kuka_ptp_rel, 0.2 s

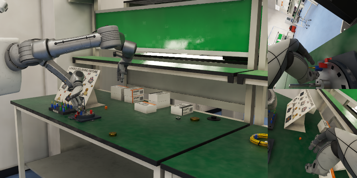R joints 80 85 -81 98 118 -46 -19, 661 -396 242, -5 8 -100, 75 66 2, 40, tips 14 23 134, 26 79 135, 7 79 135, -11 43 71. L joints 90 10 -114 67 -11 52 30, 474 -221 65, 2 -47 -88, 98 18 -7, 11, tips 15 -32 134, 17 -70 135, 7 -47 79, -11 -44 71. Torso joints 676. Base. Camera -944 -1372 515, 86 47 -18, 48 -88 0

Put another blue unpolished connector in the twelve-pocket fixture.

R: GRIP(40.2)
L: PTP_REL {A1 1.38, A2 1.42, A3 0.70, A4 1.91, A5 -0.13, A6 0.09, A7 0.95}
L: GRIP(10.8)
L: SET_middle({middle_x -0.1, middle_y 0.0, middle_z 0.9})
